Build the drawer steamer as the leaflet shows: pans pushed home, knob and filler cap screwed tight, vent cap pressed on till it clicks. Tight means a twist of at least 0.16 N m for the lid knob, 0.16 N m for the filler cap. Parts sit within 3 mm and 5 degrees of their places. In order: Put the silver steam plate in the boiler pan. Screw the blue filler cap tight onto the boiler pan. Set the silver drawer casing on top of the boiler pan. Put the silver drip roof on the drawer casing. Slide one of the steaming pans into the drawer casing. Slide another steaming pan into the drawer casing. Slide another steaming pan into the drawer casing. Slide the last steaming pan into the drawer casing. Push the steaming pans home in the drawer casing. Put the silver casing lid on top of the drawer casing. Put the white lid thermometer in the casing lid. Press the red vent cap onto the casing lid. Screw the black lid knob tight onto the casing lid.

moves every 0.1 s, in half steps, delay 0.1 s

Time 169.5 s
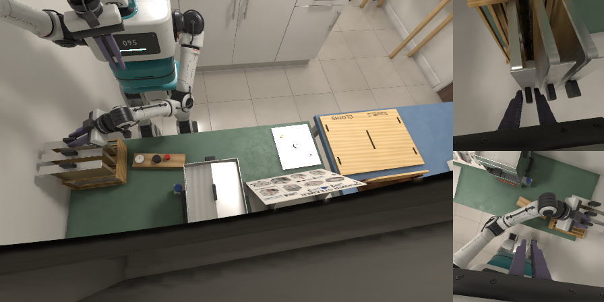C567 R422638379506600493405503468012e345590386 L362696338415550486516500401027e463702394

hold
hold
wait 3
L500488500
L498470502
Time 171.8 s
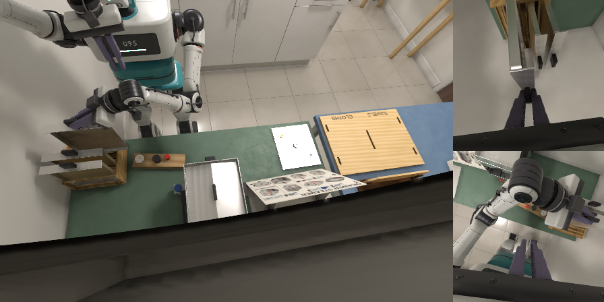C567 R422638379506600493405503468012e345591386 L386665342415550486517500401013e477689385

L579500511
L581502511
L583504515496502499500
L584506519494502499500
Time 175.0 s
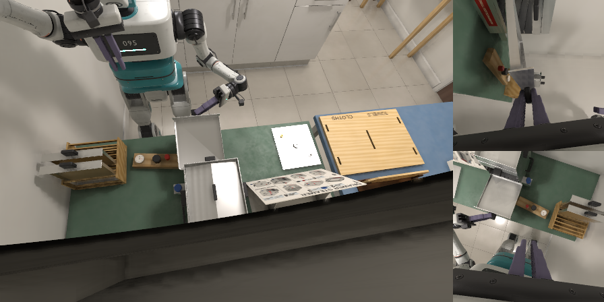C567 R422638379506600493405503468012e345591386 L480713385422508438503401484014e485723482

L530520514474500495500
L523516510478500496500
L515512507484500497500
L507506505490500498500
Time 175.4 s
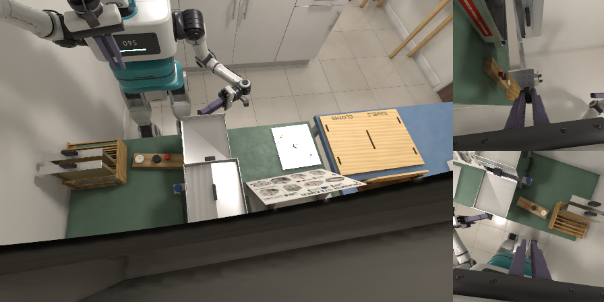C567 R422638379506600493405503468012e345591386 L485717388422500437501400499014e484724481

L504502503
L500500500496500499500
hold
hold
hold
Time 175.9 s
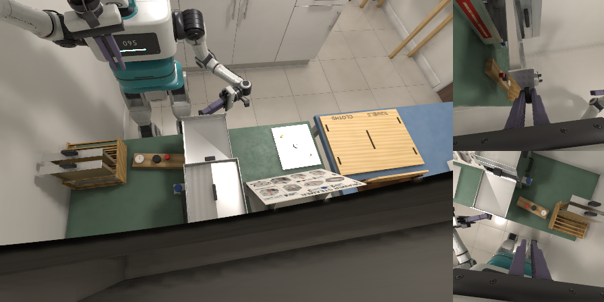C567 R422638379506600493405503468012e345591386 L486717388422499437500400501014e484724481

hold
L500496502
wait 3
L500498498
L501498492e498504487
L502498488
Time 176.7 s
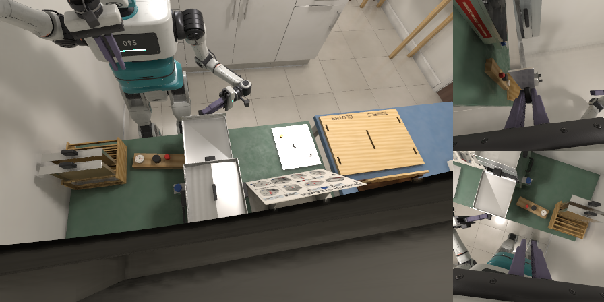C567 R422638379506600493405503468012e345590386 L486717388422499437500400501014e484724480

L500498488
L500498490
L502500490
L502500490
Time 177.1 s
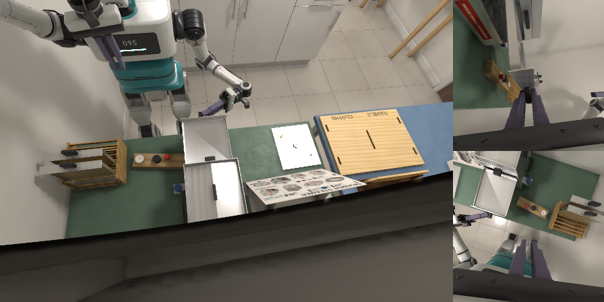C567 R422638379506600493405503468012e345590386 L486717385422499437500400501014e484725478

L502498490
L502498490496500499500
L502498488
L503498486494500499500
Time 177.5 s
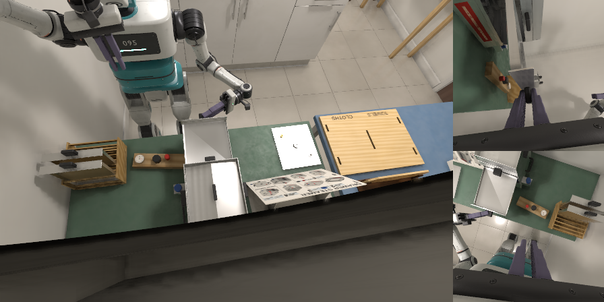C567 R422638379506600493405503468012e345590386 L486717383422499437500400501014e486725477

L503498486
L502498488
L502498490
L501498492498502502500
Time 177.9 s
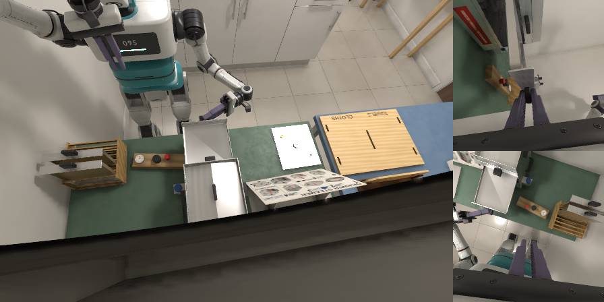C567 R422638379506600493405503468012e345590386 L487717380422499437499400502014e487726474

L501500492
L499498494
hold
L498498500496502499500
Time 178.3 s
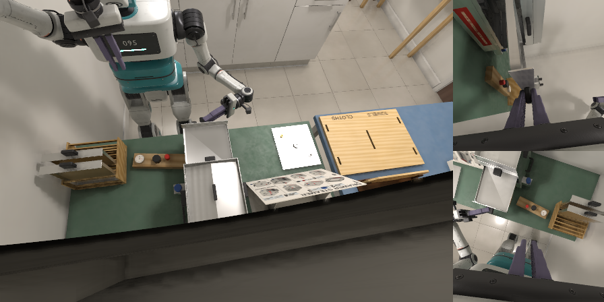C567 R422638379506600493405503468012e345590386 L487718378422499437500400502014e487726473

hold
hold
hold
L499496496
L502496488
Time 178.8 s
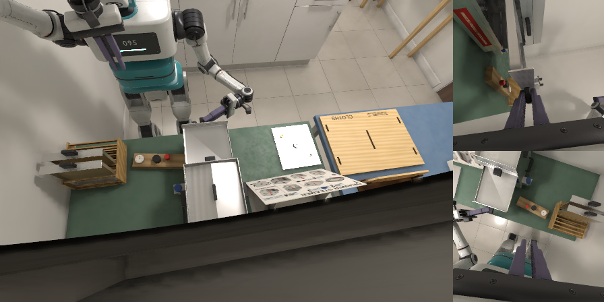C567 R422638379506600493405503468012e345590386 L487718378422499437500400502014e487726473

L504498478
L505498470
L505498460
L505500450
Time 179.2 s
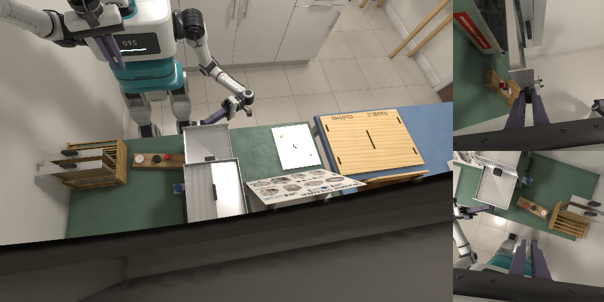C567 R422638379506600493405503468012e345590386 L489718373422499438500400502014e491727468

L506500444
L507500440
L508498436
L508498436
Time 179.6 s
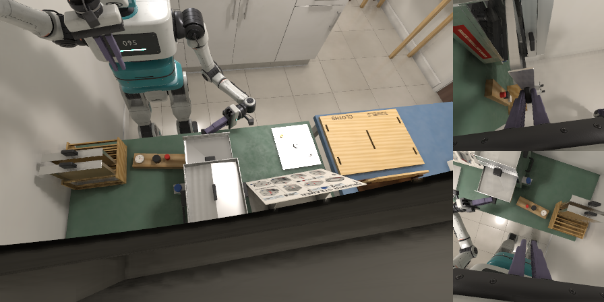C567 R422638379506600493405503468012e345590386 L490718360422498438500400502014e495727457

L509498439
L509500439
L511500441498500500500
L510500447
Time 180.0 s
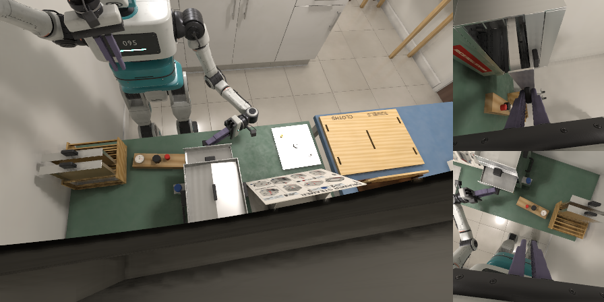C567 R422638379506600493405503468012e345590386 L492718346422498438500400502014e500725445

L510500457
L506500467
L504498478
L502498488
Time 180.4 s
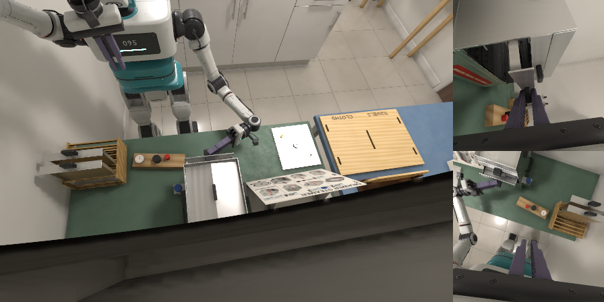C567 R422638379506600493405503468012e345590386 L494719336421499438500400502014e502723438

L501498494
hold
hold
L500498500498500502500
hold
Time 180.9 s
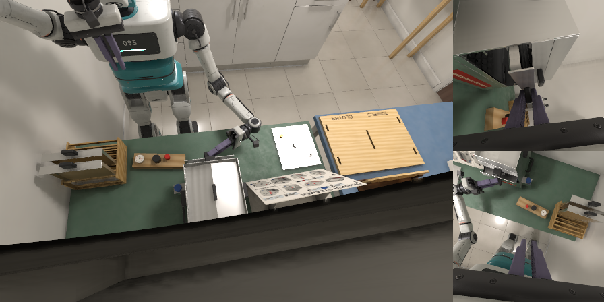C567 R422638379506600493405503468012e345590386 L494719335422499438500400502014e502723437

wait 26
L499498496
L499498492
L500498490
L502498490
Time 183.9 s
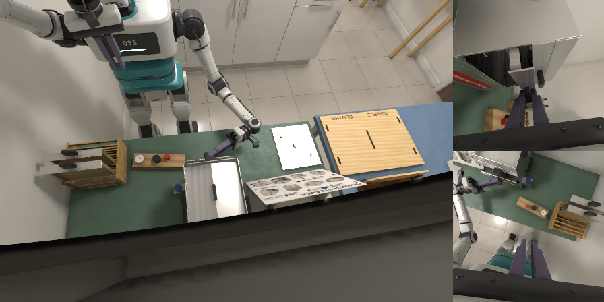C567 R422638379506600493405503468012e345590386 L494719334422499438500400502014e502722436

L502498490
L502498488
L502500488
L502500490
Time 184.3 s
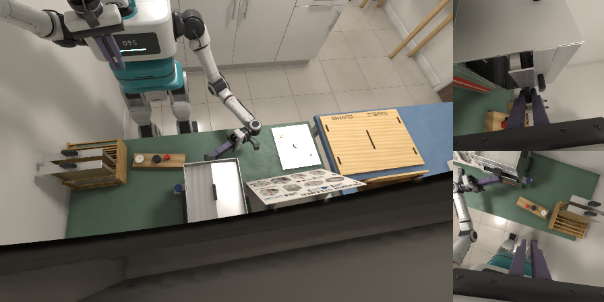C567 R422638379506600493405503468012e345590386 L495719331422499438500400502014e503722433

L502498490
L502498490
L502498490
L502498490
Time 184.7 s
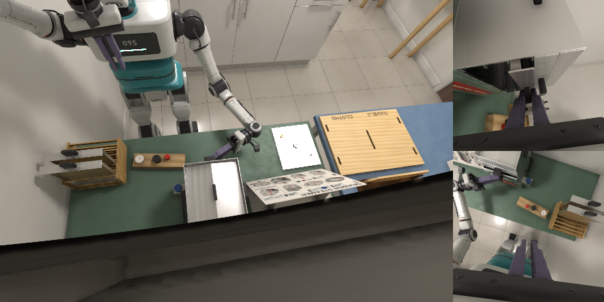C567 R422638379506600493405503468012e345590386 L495719329422499438500400502014e504721431

L500498490
L500500490
L500500490
L500498490
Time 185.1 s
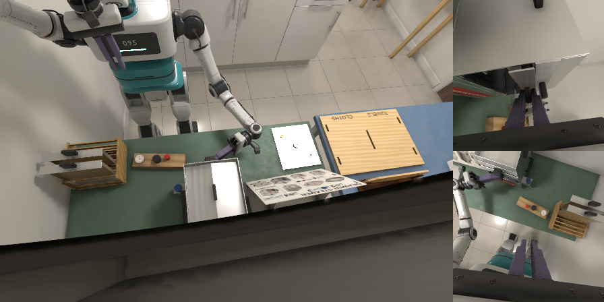C567 R422638379506600493405503468012e345590386 L495719327422499438500400502013e504720429

L499498492
L501498492
L501498492
L500500500
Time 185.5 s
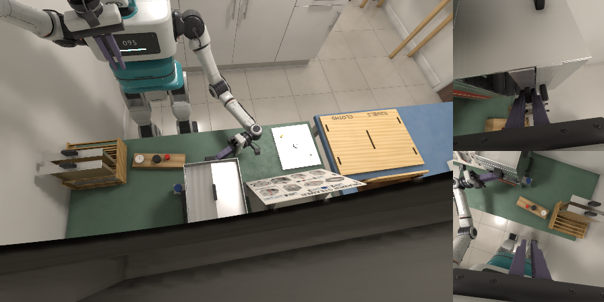C567 R422638379506600493405503468012e345590386 L495719326422499438500400501014e504719428

L500498500
hold
hold
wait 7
L500498500500500500514
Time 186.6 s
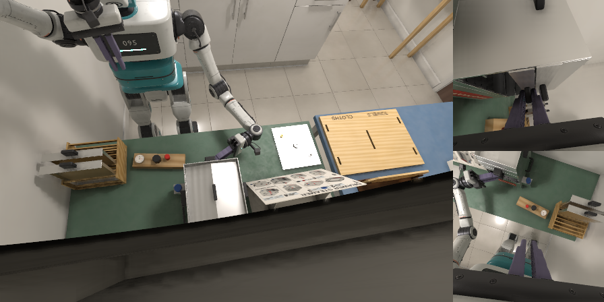C567 R422638379506600493405503468012e345590386 L495719326422499438500400502013e504719428

L500498500500500500505
hold
hold
hold
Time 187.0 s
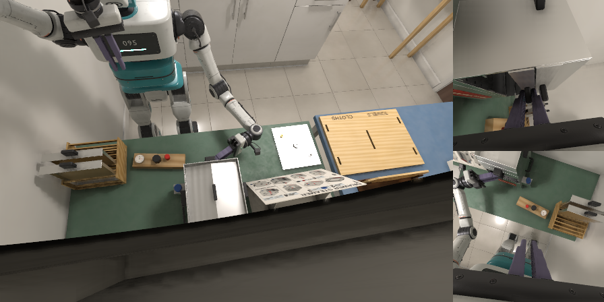C567 R422638379506600493405503468012e345590386 L496718326422499438500400501019e504719428

hold
hold
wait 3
L500502500
hold
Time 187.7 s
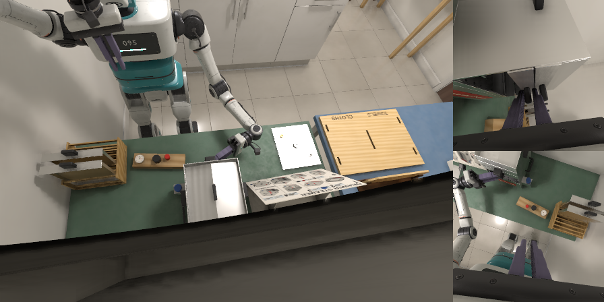C567 R422638379506600493405503468012e345590386 L495719326422499438500400502018e504719428

hold
hold
L500500510
L501500527
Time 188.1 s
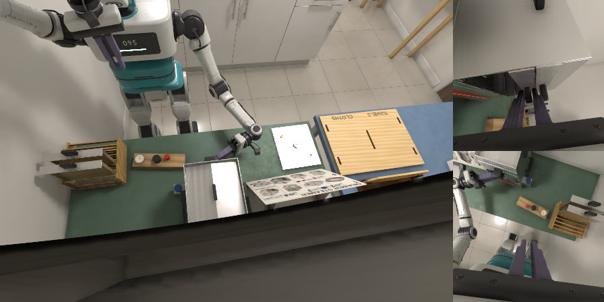C567 R422638379506600493405503468012e345590386 L495719327422499438500400502018e504720429

L503500549
L500498565502500500500
L486492554508500501500
L465484534516500503505
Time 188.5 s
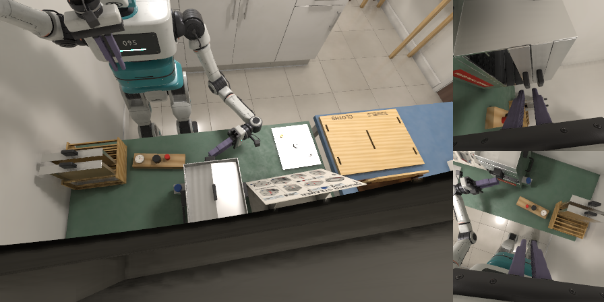C567 R422638379506600493405503468012e345590386 L495718339422501437500400498018e502723440

L447478513526500505500
L438474497531500506503
L436472492533500506500
L436472494533500506500
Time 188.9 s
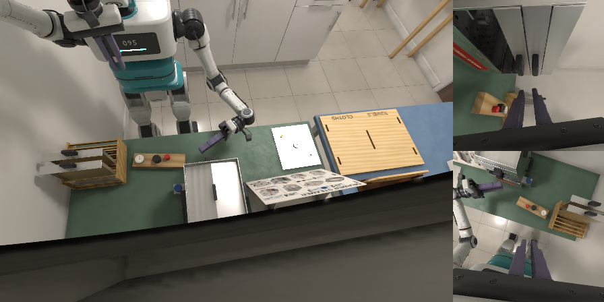C567 R422638379506600493405503468012e345590386 L480711339422514439504404473023e500725444

L434472496531500506500
L434472494531502506500
L434470494533500506500
L432470496533500506500e496494465
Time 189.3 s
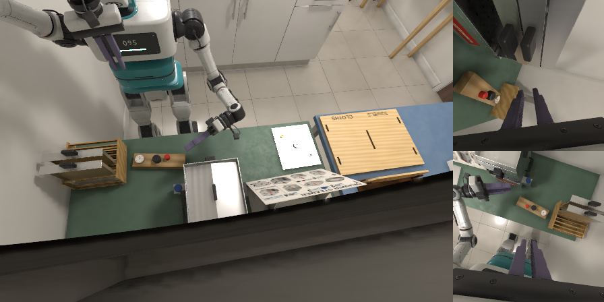C567 R422638379506600493405503468012e345590386 L467706338421525443507413452021e501724440

L430468493533500506500
L433466490533500506503
L434470492531500506500
L436470496531500506504
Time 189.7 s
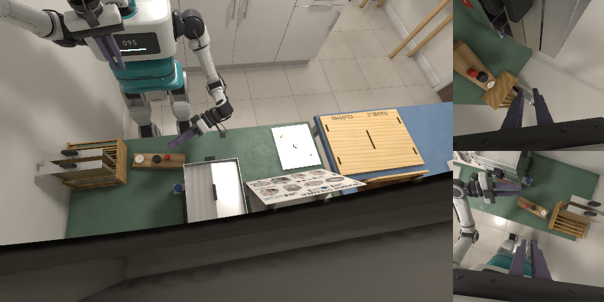C567 R422638379506600493405503468012e345590386 L451699337420535451511428432021e500721429

L438468497533500506500
L438466495533500506500
L436466494533500506500
L436466496533500506500
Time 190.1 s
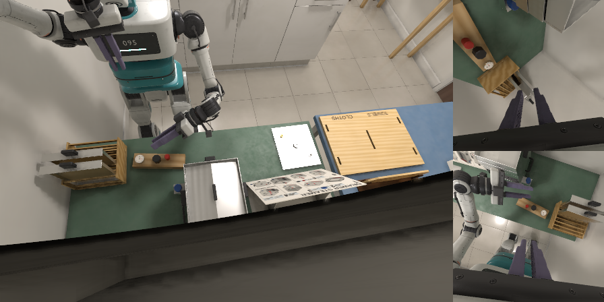C567 R422638379506600493405503468012e345590386 L437692336419543461513449415025e497716415

L434468496533500506500
L432470496531500506505e458472443
L430476495530500505500
L426484493526500505500
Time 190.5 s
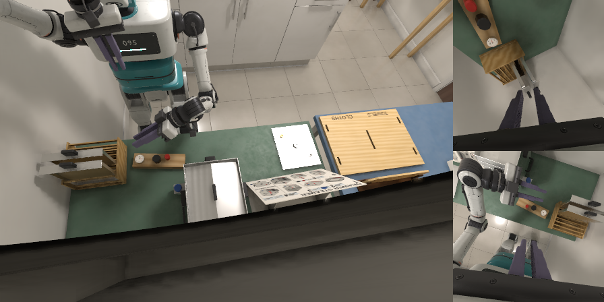C567 R422638379506600493405503468012e345590386 L422685335417548473515472405031e488709402

L417494489520498504497
L409504487516498503500
L406508489512500502500
L407508487512500502500
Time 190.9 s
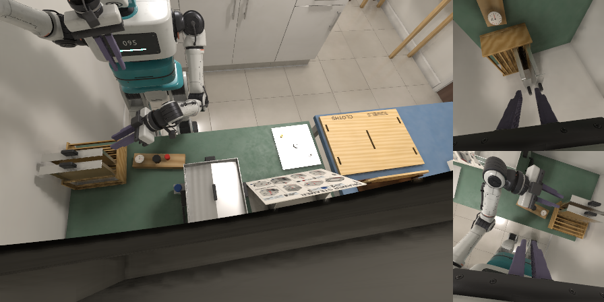C567 R422638379506600493405503468012e345590386 L399686332416550480515487402028e477705396

L405508487512500502500
L405508485512498502500
L411506486512498502500e465474481
L421506488509500504500e486470479
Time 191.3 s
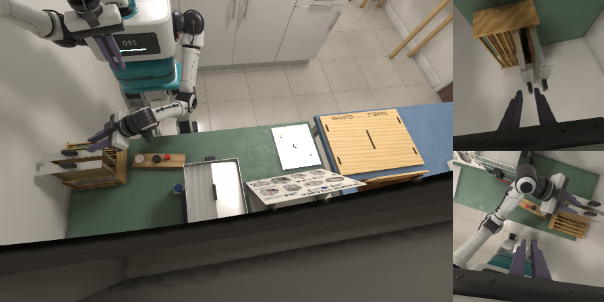C567 R421638379506600493405503468012e345590386 L381687329415551485515496401028e466700392

L445504490506500503500e495476483
L469502492504498501500
L489500496
hold
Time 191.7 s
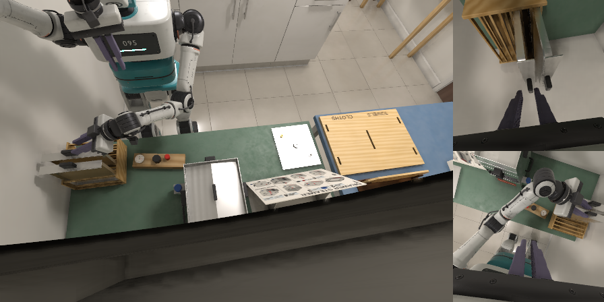C567 R422638379506600493405503468012e345590386 L372688328415551486516500401028e464696389

L502500500500500502500
hold
L500500498
L496504497
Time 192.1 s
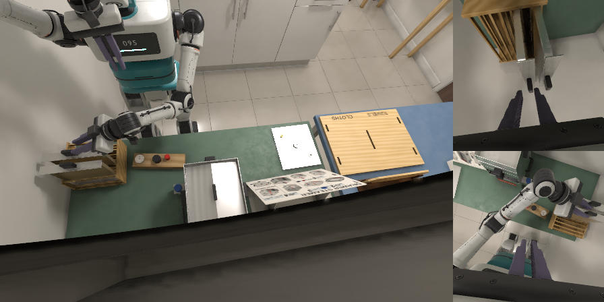C567 R422638379506600493405503468012e345590386 L373688328415550486516500401028e464696389

L493508495
L483516493e498496498
L475520491e503492494
L476524489e503492494
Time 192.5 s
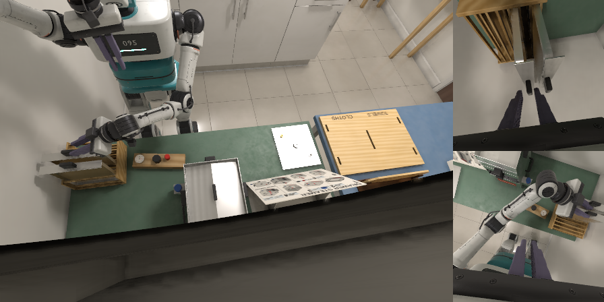C567 R422638379506600493405503468012e345590386 L369691326415550487516500401028e464695389

L477524490
L483518493e498496498
L489510496
L494504497
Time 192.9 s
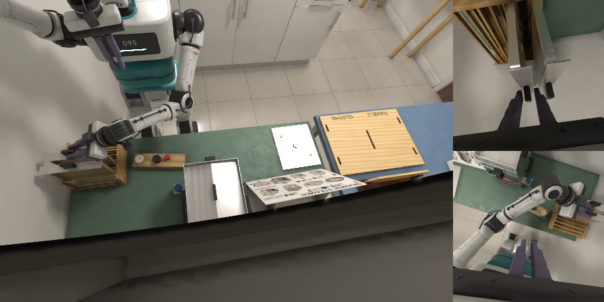C567 R422638379506600493405503468012e345590386 L365695324415550486516500401028e464694388

hold
hold
hold
L500502500500500500485
L500502502500500500472
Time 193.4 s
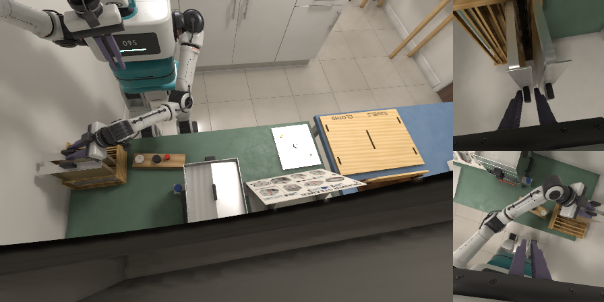C567 R422638379506600493405503468012e345590386 L365695324415550486516500401028e463694388

hold
hold
hold
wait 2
L500488500
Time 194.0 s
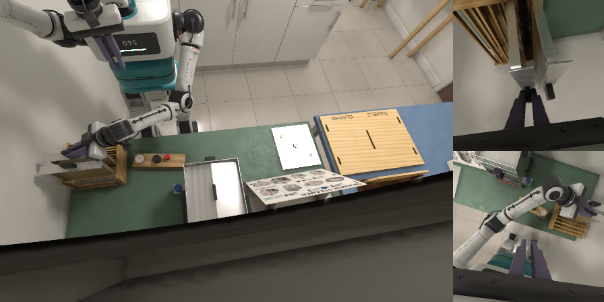C567 R422638379506600493405503468012e345590386 L365695325415550486516500401013e463694388

L500472500
L500444502500500502500
L502422502e504464480
L502412502
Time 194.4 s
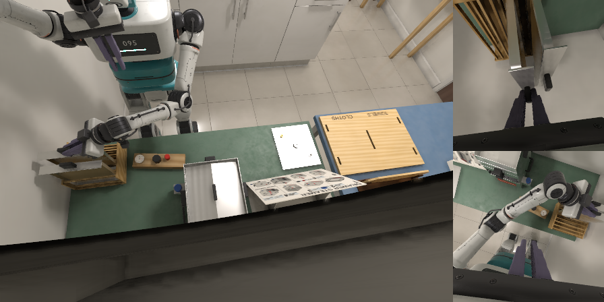C567 R422638379506600493405503468012e345590386 L365685325415550486516500401013e463689385

L502412498e505446472
L502426498e513448476
L504444501
L511464504
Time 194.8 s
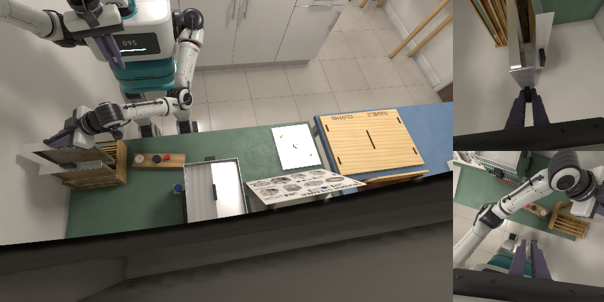C567 R422638379506600493405503468012e345590386 L365669325415551486516500401013e465678380

L517480505
L522492504
L526496505
L539496507
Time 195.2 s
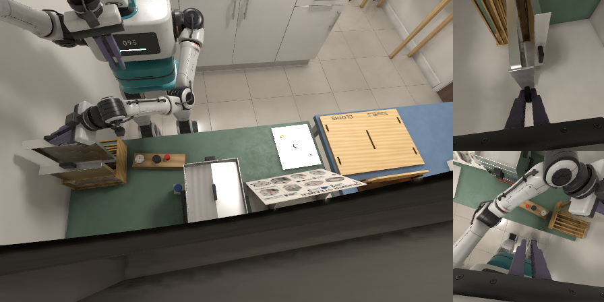C567 R422638379506600493405503468012e345590386 L370666326415550486516500401013e468678380

L555496510
L569500513
L577502514e557522510
L579500512
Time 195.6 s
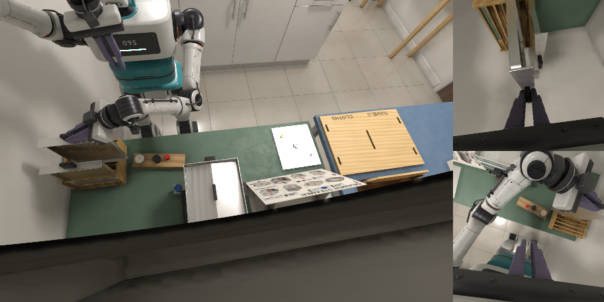C567 R422638379506600493405503468012e345590386 L385666328415550486516500401013e478683382

L579500514
L576500516
L574502520498500502500
L570500531496500501500
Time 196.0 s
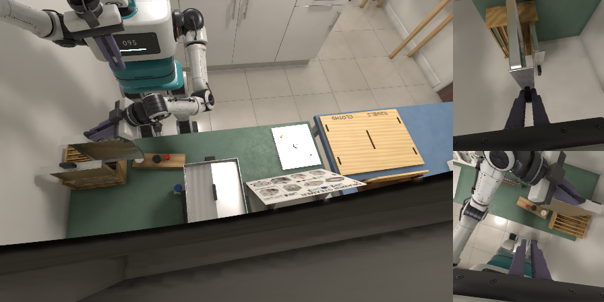C567 R422638379506600493405503468012e345590386 L402667332414550485516499401013e489687385

L568498541496500499500
L567500545494500499500
L567504545494502499500
L565512544492502499500
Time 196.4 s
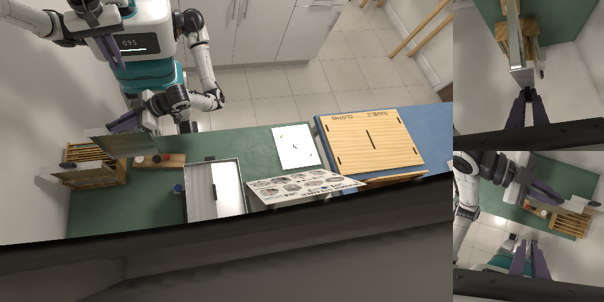C567 R422638379506600493405503468012e345590386 L417667341415550483517495402013e501693392

L561518546486502497500
L553526546478502498500
L547534543474500497500
L545538543474500495500
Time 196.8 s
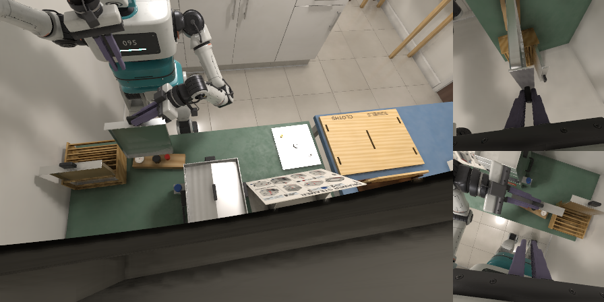C567 R422638379506600493405503468012e345590386 L429673351416548475517479404013e511702406

L547538541472502495500
L550538540472502495500
L550536540472502495500
L548536539472500495500
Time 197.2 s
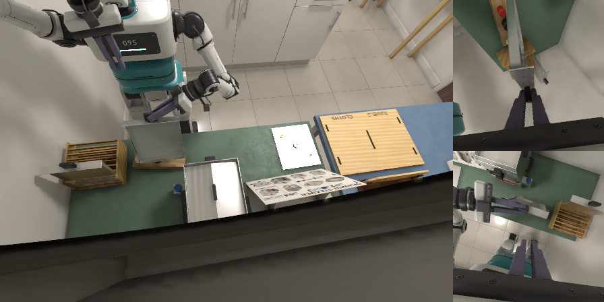C567 R422638379506600493405503468012e345590386 L442683361418544463515455412013e518710426

L548538539472500495500e505532605
L548538539472502495500
L548536539472502495500
L547534543472500495500
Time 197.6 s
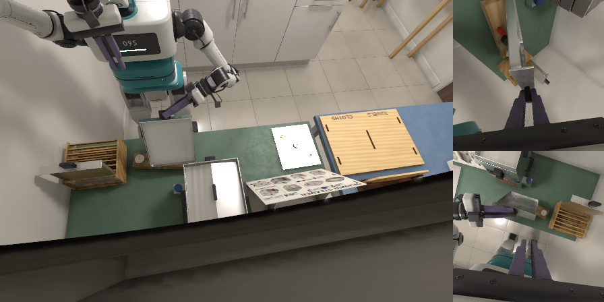C567 R422638379506600493405503468012e345591386 L451690369419539455513438422013e517717452

L545534543472500495500
L543538532472502495500e445512592
L541540522472502495500
L536542517472500495500
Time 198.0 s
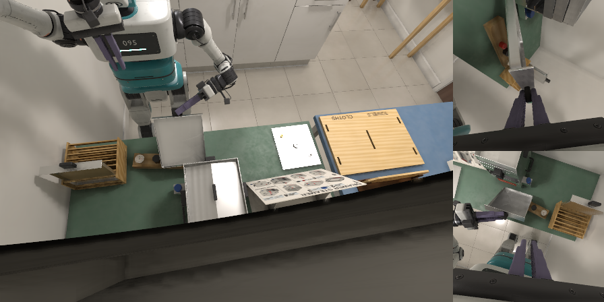C567 R422638379506600493405503468012e345590386 L461699377421531448511423438014e506720474

L534540514470500495500
L534538516470500495500
L535538519470500495500
L535538519470500495500
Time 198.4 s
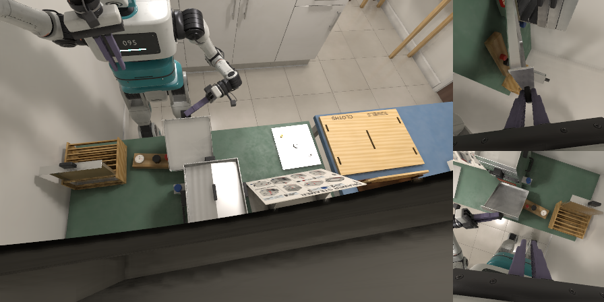C567 R422638379506600493405503468012e345590386 L469708380422521442508410456014e494720484

L536538517470500495500
L536538517470500495500
L536538517470500495500
L536536517471500493500
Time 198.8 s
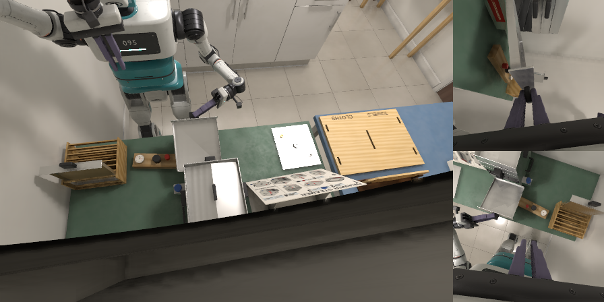C567 R422638379506600493405503468012e345590386 L478717384422510438506403477014e487721487

L534536516471500493500
L528534515472500495500
L524530513476500496500
L517520507483500495500
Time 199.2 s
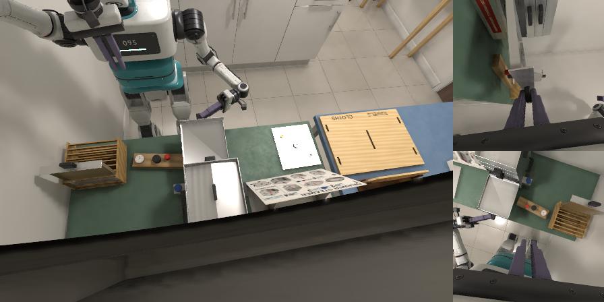C567 R422638379506600493405503468012e345590386 L484725388423500437502400497014e485722485

L509510504489500496500
hold
hold
L500498500
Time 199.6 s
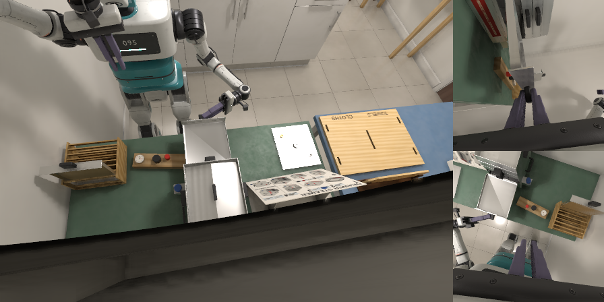C567 R422638379506600493405503468012e345590386 L486726388423500437500400500014e486722484

hold
hold
L501496494496500501500
L502496490
L504496489
